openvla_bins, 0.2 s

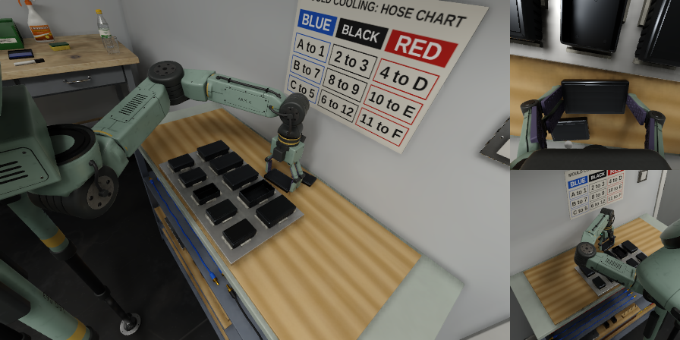R 86 26 776, -7 75 65, -73 -48 48, 99. Base. Camera 1392, 7 -75 -65

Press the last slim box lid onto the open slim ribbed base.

128 128 128 128 128 128 192 128 128 128
